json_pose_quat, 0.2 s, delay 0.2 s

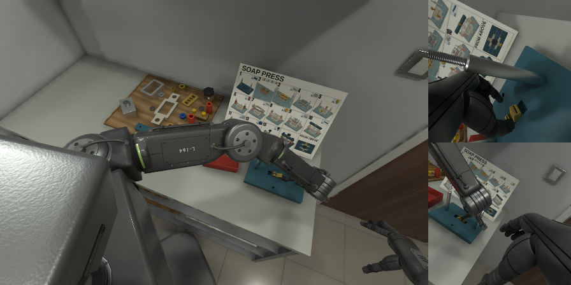R 542 -189 250, -10 26 -96, 72 68 12, 81, tips 13 -10 103, 18 89 104, 3 90 105, -11 90 102, -24 88 86. L 603 84 59, -27 31 -91, -77 -64 0, 19, tips 13 -18 104, 13 -61 106, 5 -36 62, -8 -34 56, -18 -33 50. Base. Camera 187 -57 753, 29 47 -83, 88 -47 4
{"right": {"position": [0.542, -0.189, 0.250], "rotation": [0.096, -0.383, -0.913, -0.104], "gripper": 0.081, "thumb": [0.013, -0.010, 0.103], "index": [0.018, 0.089, 0.104], "middle": [0.003, 0.090, 0.105], "ring": [-0.011, 0.090, 0.102], "little": [-0.024, 0.088, 0.086]}, "left": {"position": [0.603, 0.084, 0.059], "rotation": [0.087, -0.885, 0.415, 0.191], "gripper": 0.019, "thumb": [0.013, -0.018, 0.104], "index": [0.013, -0.061, 0.106], "middle": [0.005, -0.036, 0.062], "ring": [-0.008, -0.034, 0.056], "little": [-0.018, -0.033, 0.050]}, "base": [0.000, 0.000, 0.000]}

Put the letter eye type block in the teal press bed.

{"left": {"position": [0.602, 0.085, 0.043], "rotation": [0.090, -0.886, 0.414, 0.189], "middle": [0.005, -0.036, 0.061], "ring": [-0.008, -0.034, 0.055]}}
